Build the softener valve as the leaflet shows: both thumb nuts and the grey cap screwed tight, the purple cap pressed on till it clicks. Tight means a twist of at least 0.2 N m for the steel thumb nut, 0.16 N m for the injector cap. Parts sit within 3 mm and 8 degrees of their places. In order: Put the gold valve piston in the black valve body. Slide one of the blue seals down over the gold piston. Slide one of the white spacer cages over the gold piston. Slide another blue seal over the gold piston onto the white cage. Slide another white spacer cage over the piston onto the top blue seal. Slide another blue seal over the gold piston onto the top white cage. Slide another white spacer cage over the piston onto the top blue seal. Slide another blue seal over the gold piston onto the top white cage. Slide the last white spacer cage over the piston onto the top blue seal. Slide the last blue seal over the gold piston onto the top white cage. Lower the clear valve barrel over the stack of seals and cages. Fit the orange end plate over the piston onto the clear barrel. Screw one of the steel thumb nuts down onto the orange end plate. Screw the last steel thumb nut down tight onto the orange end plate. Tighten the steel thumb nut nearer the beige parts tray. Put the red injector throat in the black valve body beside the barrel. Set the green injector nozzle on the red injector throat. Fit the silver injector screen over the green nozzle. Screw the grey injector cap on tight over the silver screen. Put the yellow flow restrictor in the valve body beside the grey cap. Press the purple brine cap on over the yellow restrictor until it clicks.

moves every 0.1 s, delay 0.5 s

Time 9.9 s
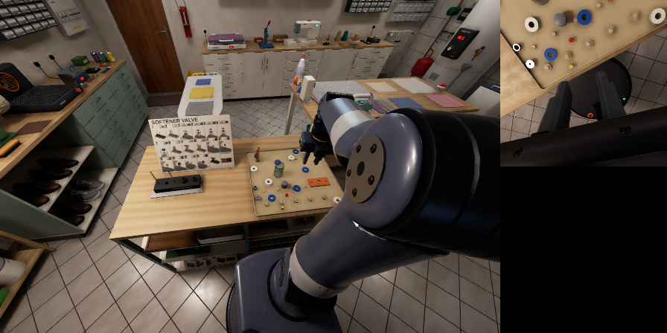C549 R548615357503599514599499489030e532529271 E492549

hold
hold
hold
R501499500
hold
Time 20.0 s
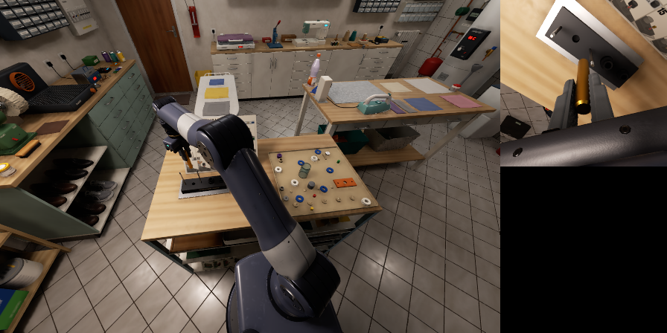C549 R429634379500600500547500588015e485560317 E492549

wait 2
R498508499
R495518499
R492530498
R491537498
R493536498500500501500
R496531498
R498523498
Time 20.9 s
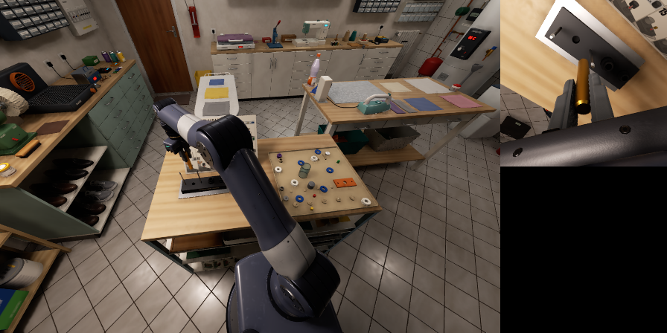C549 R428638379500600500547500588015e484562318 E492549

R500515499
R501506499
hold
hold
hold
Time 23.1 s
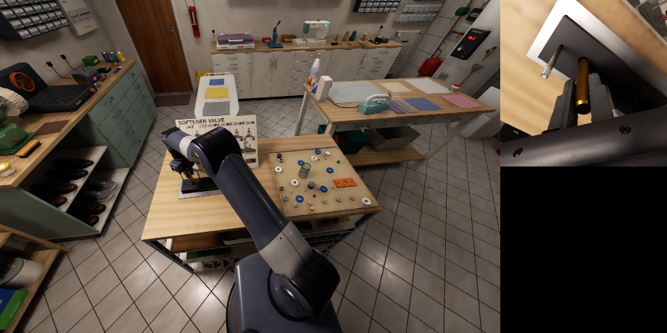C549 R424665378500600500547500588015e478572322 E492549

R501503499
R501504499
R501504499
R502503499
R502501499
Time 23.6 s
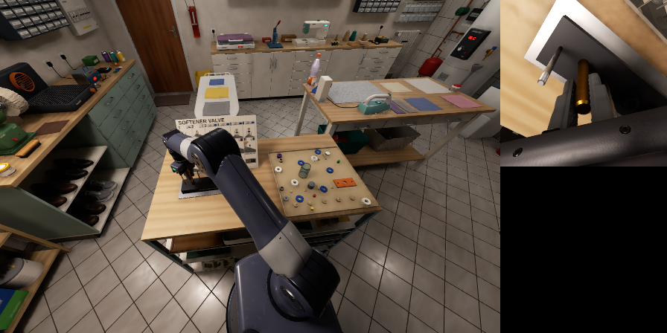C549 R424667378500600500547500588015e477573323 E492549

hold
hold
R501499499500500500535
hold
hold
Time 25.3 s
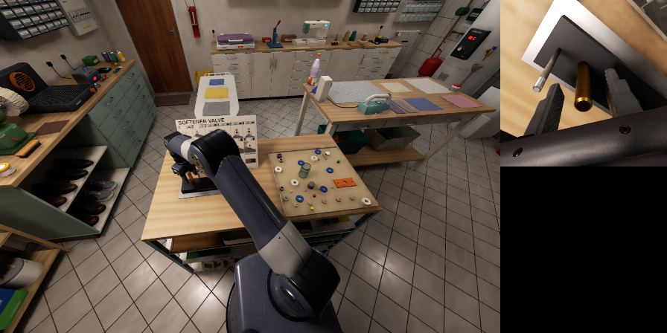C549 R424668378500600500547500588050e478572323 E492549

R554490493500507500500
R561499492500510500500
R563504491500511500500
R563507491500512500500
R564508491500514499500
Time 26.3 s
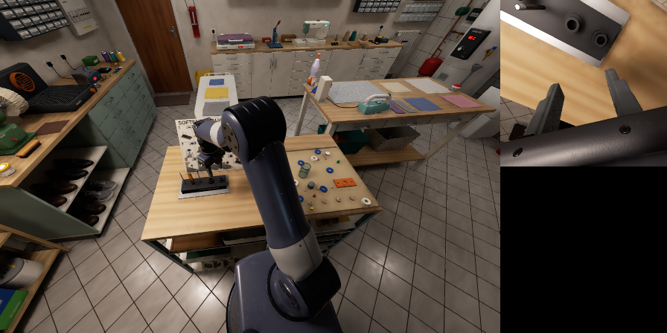C549 R464652373499600501565500576050e504546312 E492549

R562509491500516499500
R563509492500515499500
R562509492500514500500
R562509492500514500500
R562510492500513499500
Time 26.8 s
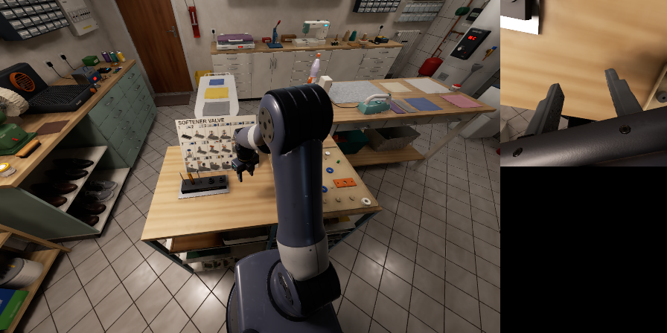C549 R499658368499600500584501554050e519540310 E492549

R560512492500511499500
R557515493500510499500
R548519494500508499500
R535521496500505499500
R522520498500503499500
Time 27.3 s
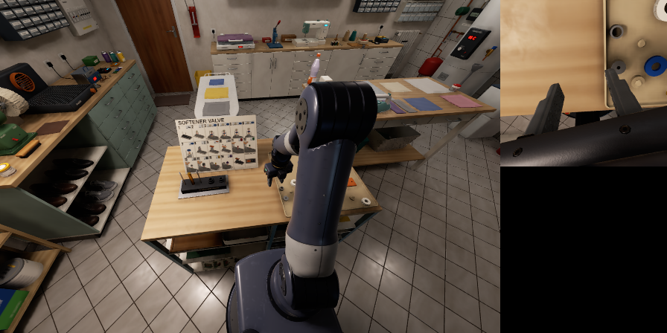C549 R534663364499600500596501528050e534540310 E492549

R511517499
R503512500
hold
hold
hold
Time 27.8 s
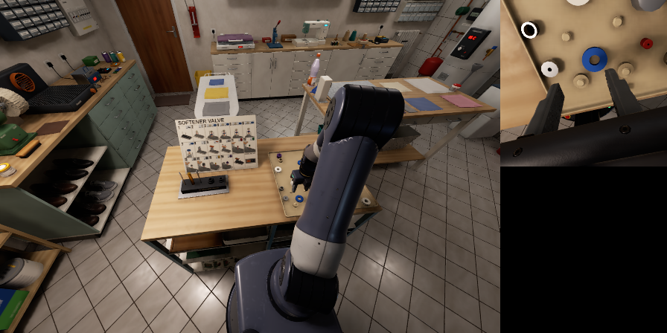C549 R559673361499600500599501513050e546545316 E492549

hold
hold
R499500500
hold
R499500499
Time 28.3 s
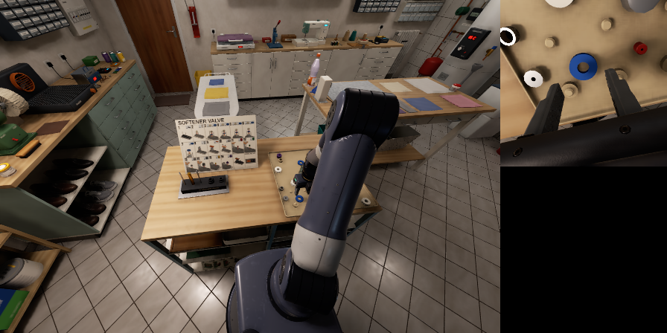C549 R561677361500600500599500512050e547547318 E492549

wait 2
R501509500
R501519500
R500524500
R500522500
R500518499
R500513499
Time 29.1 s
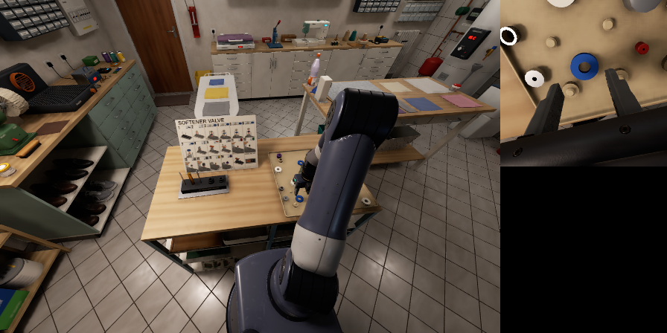C549 R560679361500600500599500512050e547547319 E492549

R500506499
hold
hold
R500499500500500500480
hold
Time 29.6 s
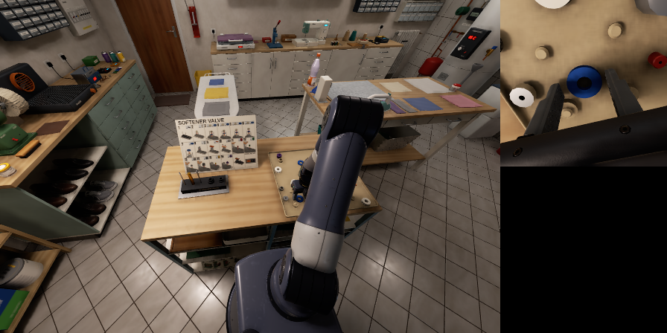C549 R560690361500600500599500512050e550554327 E492549

hold
R500500499
hold
hold
R500494499
R500484499500500500490
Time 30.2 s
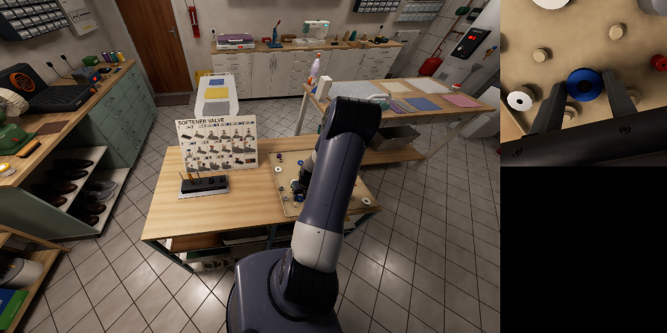C549 R560690361500600500599500512038e550555327 E492549

R495473500
R487464501500499500500
R472462503500496500500
R455466505500493500500
R444475506500491500500
R439481507500489501500
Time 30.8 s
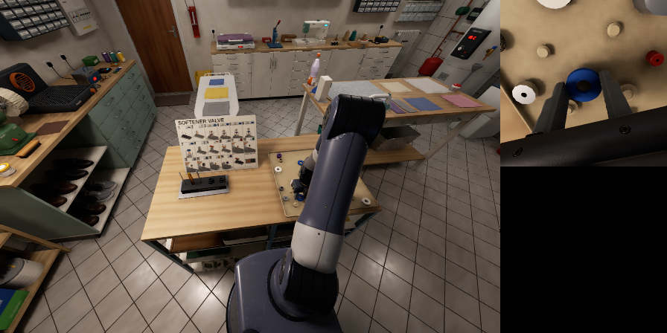C549 R559683361500600500599500512038e548550323 E492549

R438485508500488501500
R437487508500487501500
R435488508500485501500
R436489508500485501500
R436488508500484501500
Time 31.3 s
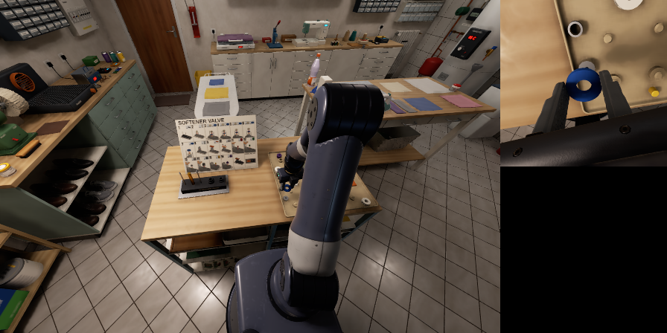C549 R534667364501600500597499526038e533541312 E492549

R437488508500484501500
R436488508500484501500
R436489508500484501500
R437489508500484501500
R437488508500485501500
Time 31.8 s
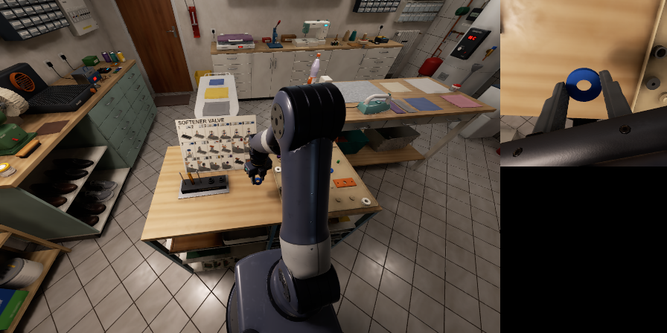C549 R499660369500600500586500551038e517542311 E492549

R438488508500486501500
R437489508500486501500
R438491508500488501500
R442494507500490500500
R449500506500492500500
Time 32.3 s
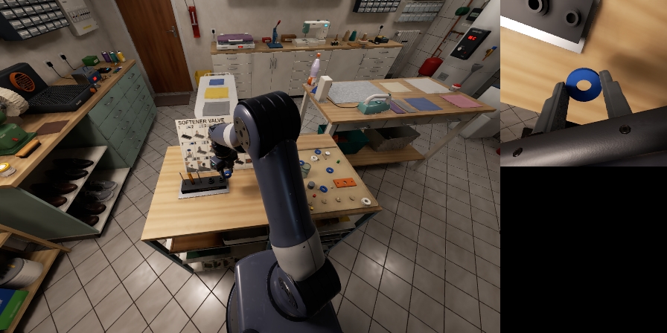C549 R464654373500600500567500574038e502548314 E492549

R459509505501494501500
R475514503501497501500
R489514501500499501500
R498510500
R501504499
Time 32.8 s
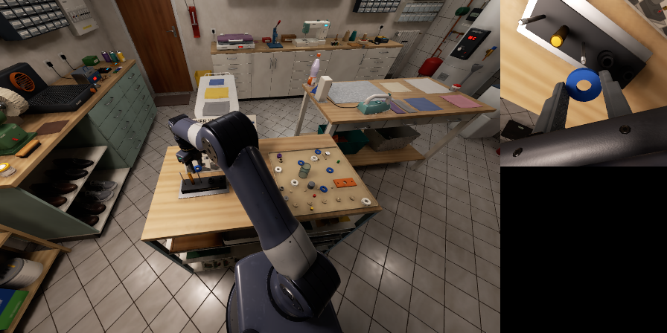C549 R430650377500600499549500587038e484562319 E492549

hold
hold
hold
hold
hold
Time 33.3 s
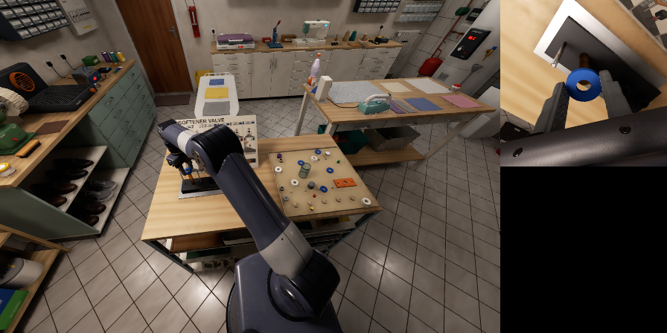C549 R423656378499600500546501589038e479569321 E492549

R503499499
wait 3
R501500499
R500502500
R500504500
R501504499
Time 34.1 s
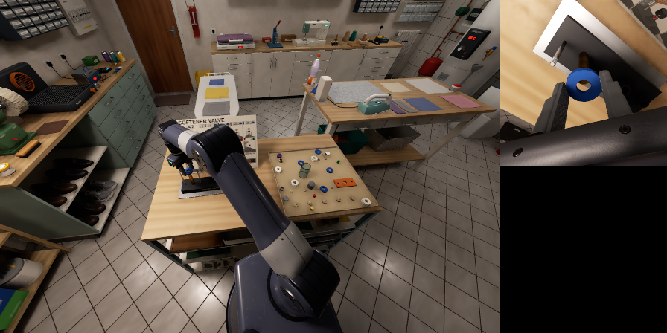C549 R424656378499600500546501589038e479568321 E492549

R501503499
R501503499
R501503499
R501503499
R501503499
R501504499
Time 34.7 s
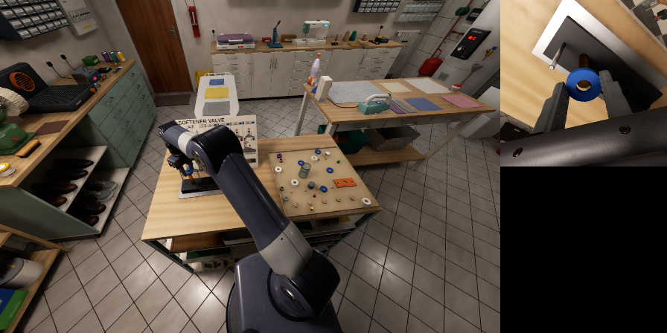C549 R423658378499600500546501589038e479570321 E492549

hold
hold
hold
R501508499
R501516499
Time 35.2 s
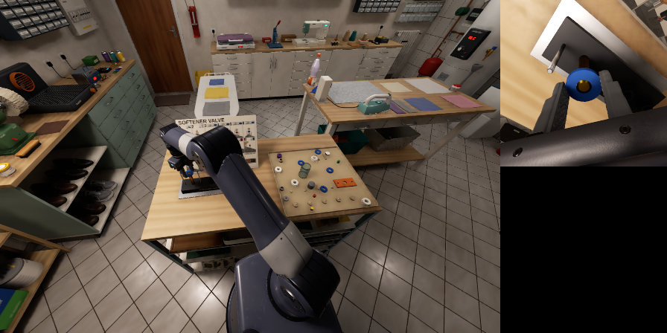C549 R423661378499600500546501589038e478570322 E492549

R501521500
R501523500
R501525499
R501523499
R501520499
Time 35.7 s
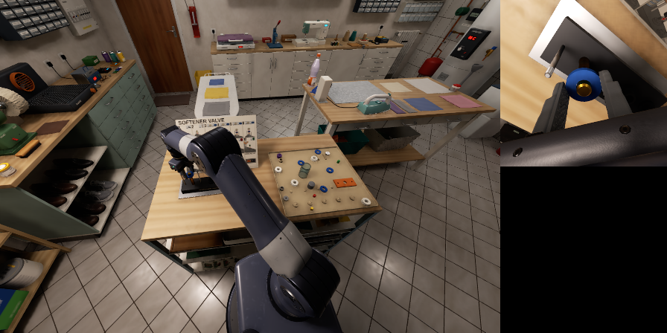C549 R423665378499600500546501589038e478572322 E492549

R501514499
R501507499
hold
hold
R501498499500500500514
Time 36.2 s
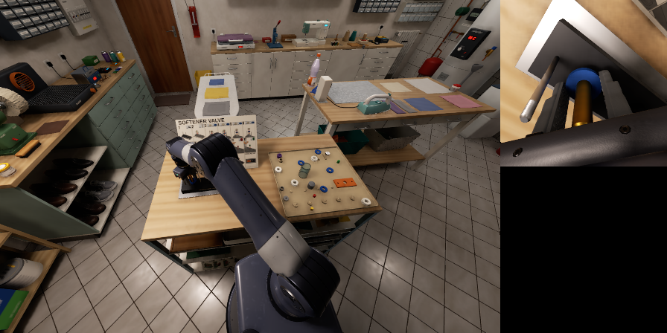C549 R423678378499600500547501589038e475578325 E492549

R501499499500500500512
hold
hold
R501497500
R501489500
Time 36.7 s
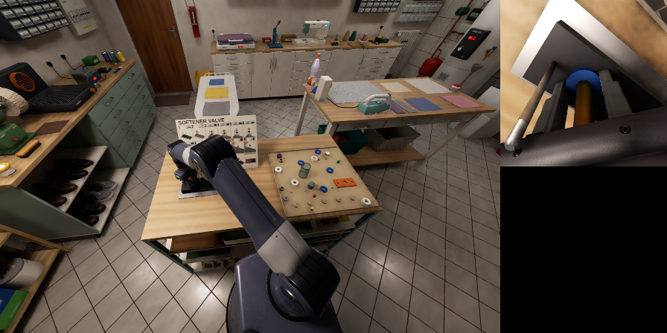C549 R423680378499600500547501589041e475579325 E492549

R501478499
R501465499
R501455499
R503454499
R507457501
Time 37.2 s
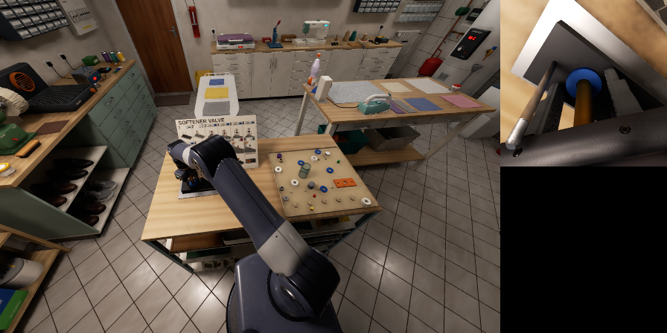C549 R423678378499600500547501589050e475579325 E492549

R518467504
R531477507500499500500
R546488511500497500500
R556497513500496500500
R560504514500496500500
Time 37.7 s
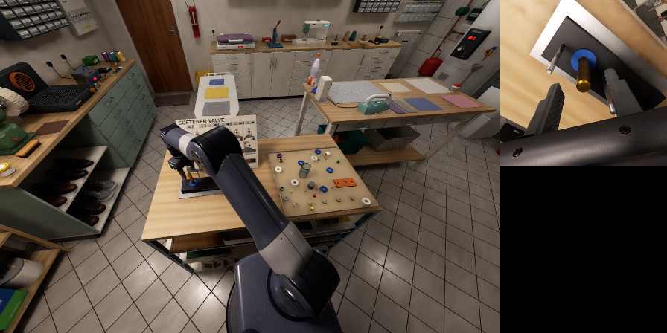C549 R424656378499600500546500589050e480568321 E492549

R558509514500495500500
R558511514500494500500
R560511514500494499500
R560510515500494499500
R559511514500494500500
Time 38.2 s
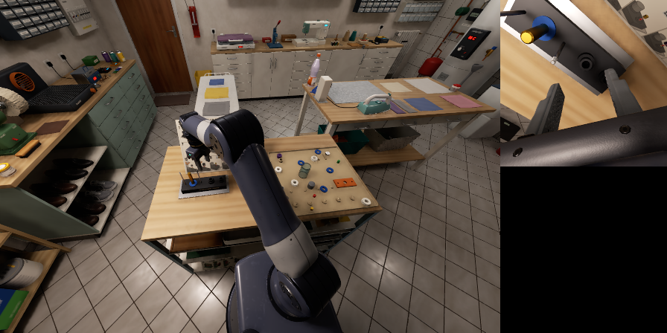C549 R449651385499600500542501591050e494558321 E492549

R559511514500494500500
R559511514500494500500
R559512514500494499500
R559512514501495499500
R559512515501495500500
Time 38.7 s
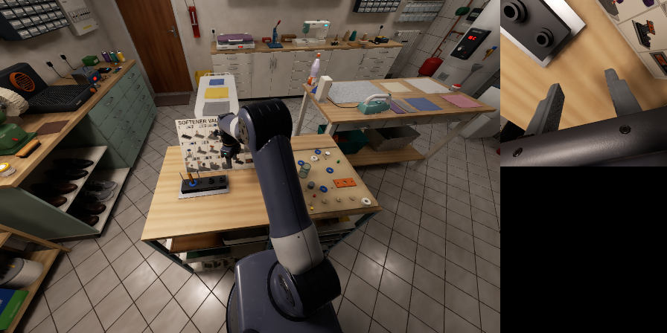C549 R482658393499600500531501595050e508555326 E492549

R558513514500495500500
R553516513500496500500
R548518511500496499500
R537520509
R525521506501499500500
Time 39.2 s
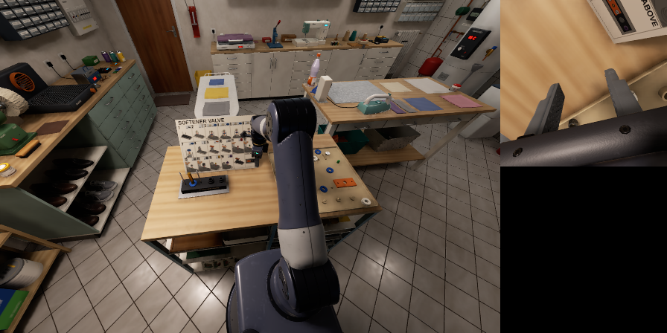C549 R514665402499600500520500598050e523558333 E492549

R514519502501499500500
R506514499
R501507499
hold
hold
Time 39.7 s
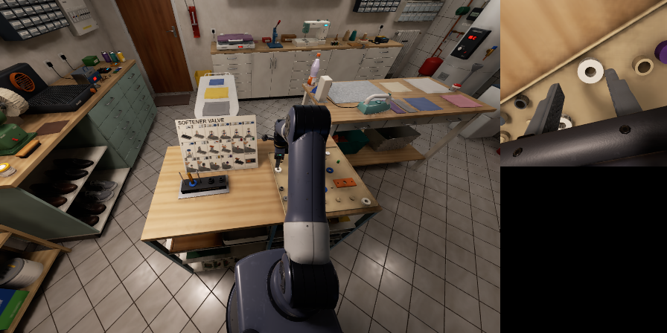C549 R537676408500600500514500599050e534566340 E492549

hold
hold
hold
R499499499
hold
hold
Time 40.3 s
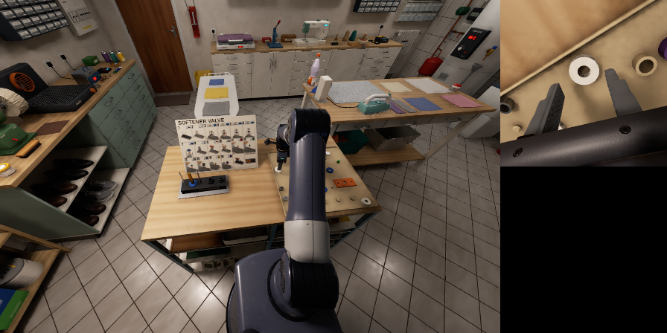C549 R539680408500600500514500599050e535569342 E492549

hold
R500507500
R500514500
R500517499
R500516499
R500513499
R500509499
R500504499
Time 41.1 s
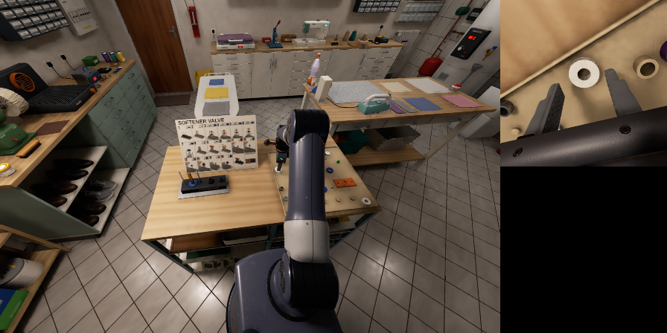C549 R538683408500600500514500599050e535571343 E492549

hold
hold
hold
R501499499500499500480
hold
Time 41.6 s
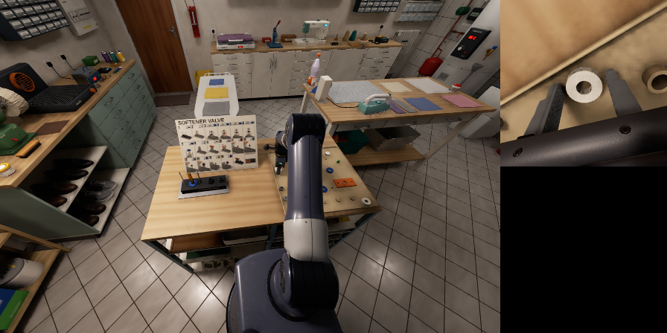C549 R538690408500600500514500599050e535574345 E492549

R500499499500500500500
hold
hold
hold
R501494499
R501484499500500500490
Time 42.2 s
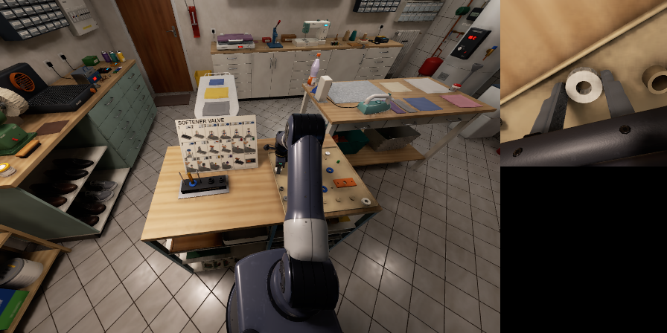C549 R538690408500600500513500599037e535574345 E492549

R496473498
R488464496
R474463492500502500500
R459465488500503500500
R448472486500503500500
R443479485500504500500
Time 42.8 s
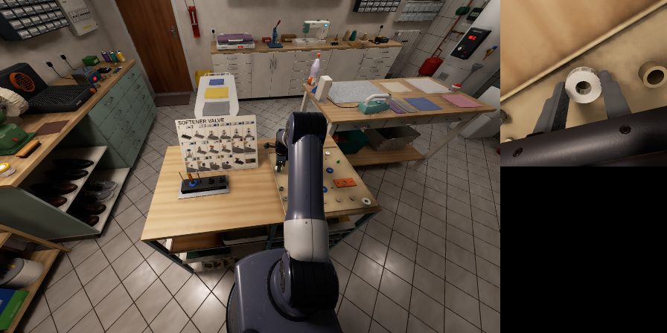C549 R538683408500600500513500599037e535570343 E492549

R441483483499505500500
R441485483500506501500
R440485483500507501500
R442486483500506501500
R440486484500506501500
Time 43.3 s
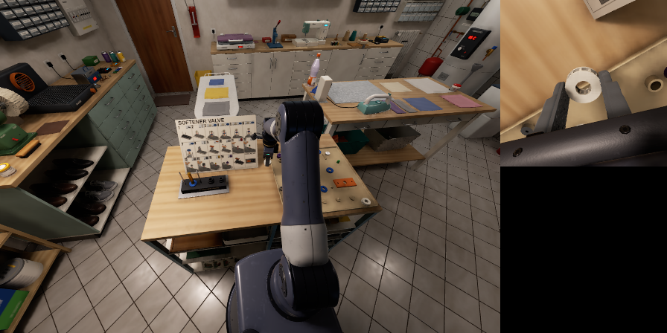C549 R514666402500600500519499598037e523559333 E492549

R440486484500507500500
R441486484500506500500
R440486483500506501500
R441487483500506501500
R440487483500506501500
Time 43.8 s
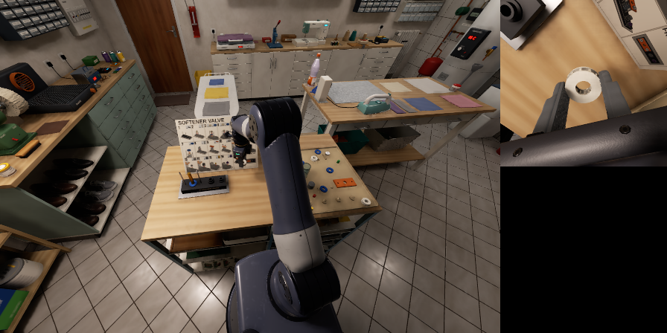C549 R481659393500600500530500595037e508555326 E492549

R443489484500505501500
R445493485500504500500
R452500487500503500500
R463507489500502501500
R477512493
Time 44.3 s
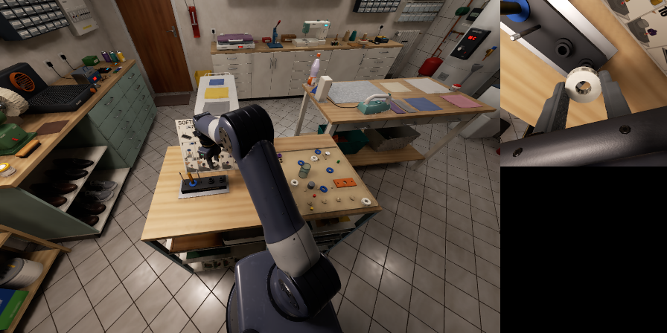C549 R448651384500600500541500591037e493558321 E492549

R490514497
R498511499
hold
hold
hold
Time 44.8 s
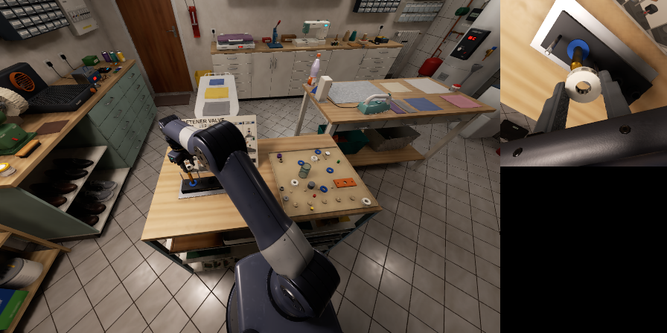C549 R424653378500600500546500589037e480567320 E492549

hold
hold
R502499499
hold
hold
R502499499
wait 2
R501501499
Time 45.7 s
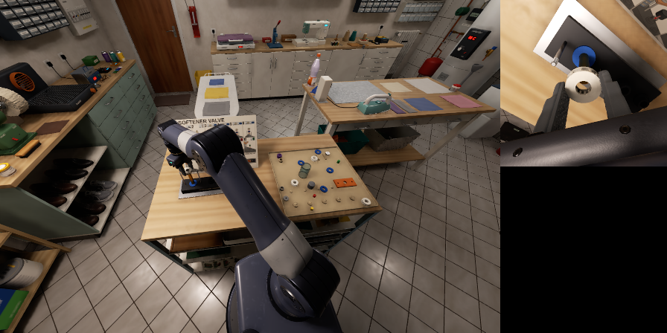C549 R424656378499600500546500589037e479568321 E492549

R502503499
R502504499
R501503499
R501503499
R501503499
R501503500
R501503500
R501503499
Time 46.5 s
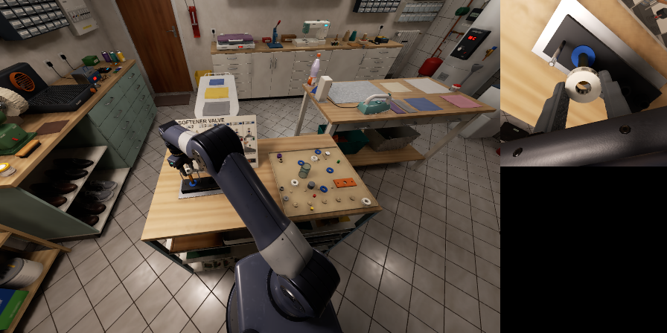C549 R424658378499600500546500589037e479569321 E492549

R501503499
hold
hold
hold
R501507499
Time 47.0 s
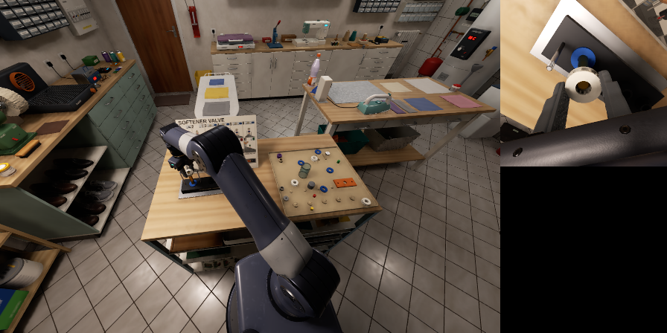C549 R424660378499600500546500589037e479570321 E492549

R501515499
R501521499
R501523499
R501524499
R501523499
R501519499
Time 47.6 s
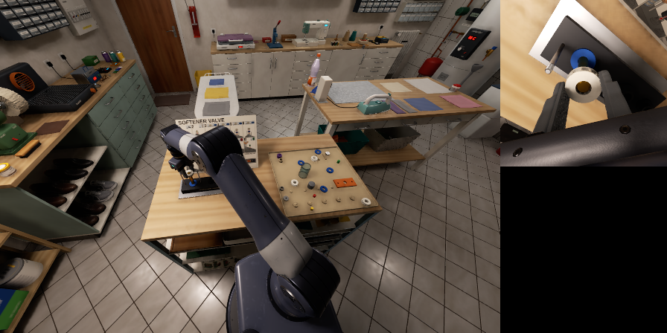C549 R424663378499600500546500589037e478571322 E492549

R501514499
R501506499
hold
hold
R501500499500500500514
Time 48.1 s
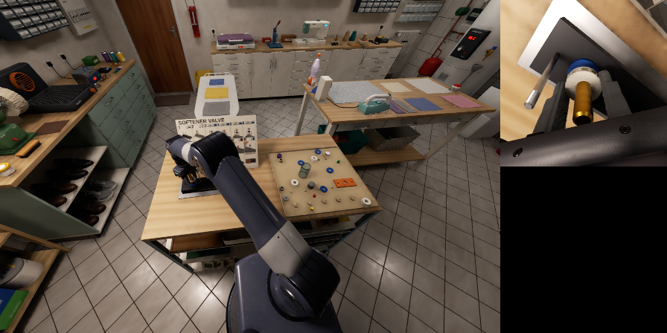C549 R424676378499600500546500589037e476577325 E492549

hold
hold
hold
R501493500
R501483500
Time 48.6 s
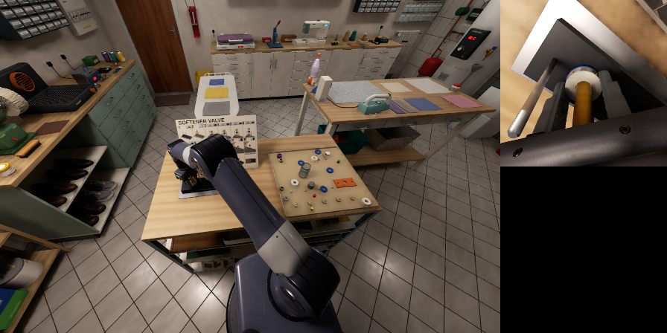C549 R424679378499600500546500589039e475578325 E492549

R501469499
R501456499
R503452500
R506455501
R517463504500501500500
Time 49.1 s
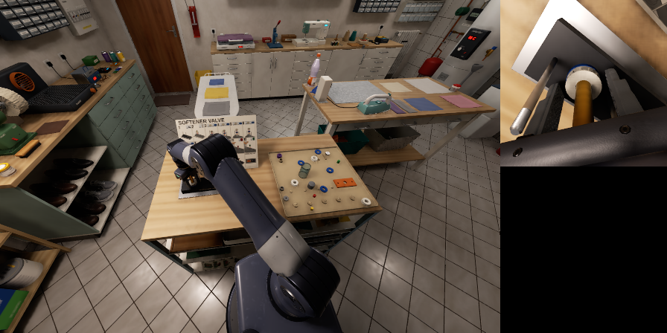C549 R424676378499600500546500589051e476577324 E492549

R533473508500502500500
R548484513500503500500
R557495515500504500500
R561502517500505500500
R563506517500506500500
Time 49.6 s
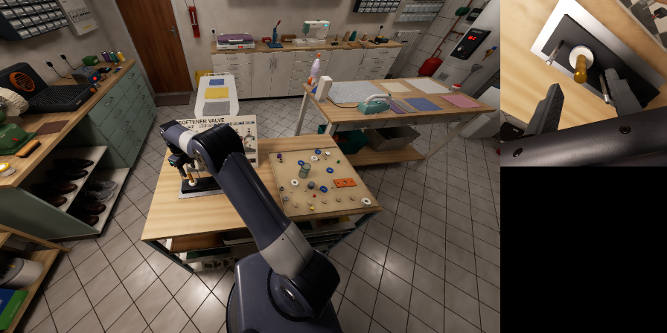C549 R427653379499600500546500589051e482566320 E492549

R561508517500506499500
R562509517500506499500
R562509517500507500500
R562509517500507500500
R562509517500507499500
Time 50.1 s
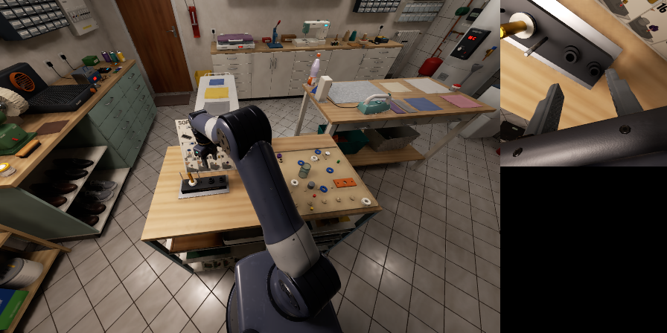C549 R457651388499600500554501584051e498556322 E492549

R562509517500508499500
R561508517500508500500
R560508517500507500500
R561509517501507499500
R561509516500508499500
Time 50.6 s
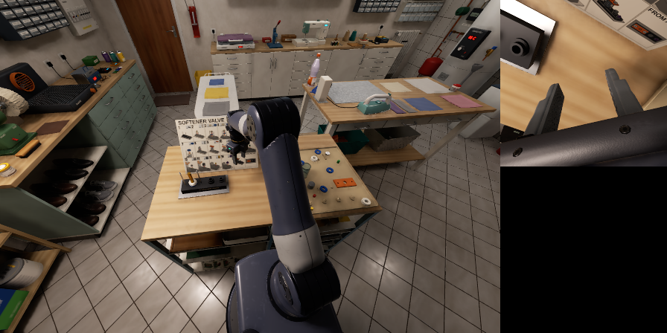C549 R491657398499600500564501577051e513555328 E492549

R561508517500507500500
R561509517500507500500
R562510517501507499500
R561510517501506499500
R559512517500505500500
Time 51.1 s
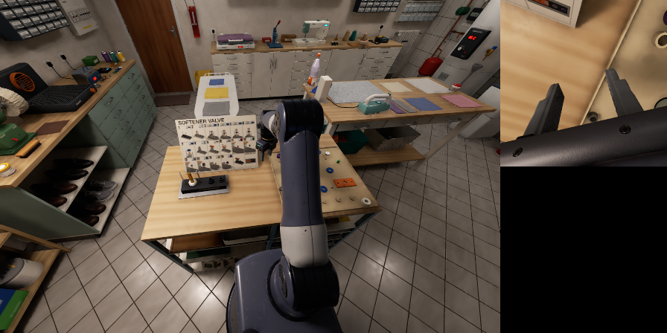C549 R525662408500600500575501566051e528560335 E492549

R555515515500505500500
R547518513501504499500
R536520510501503499500
R521520505
R510518502
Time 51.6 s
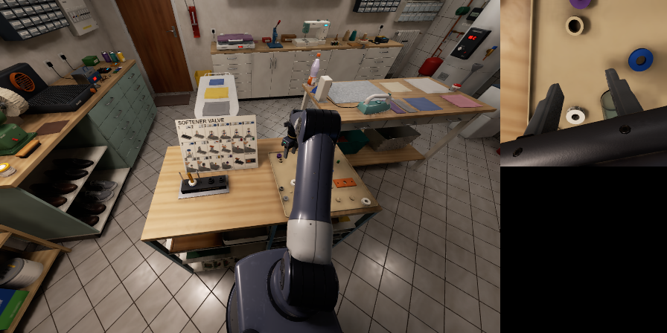C549 R558668417499600500582501557051e545572343 E492549

R502510500
R500504499
hold
hold
hold
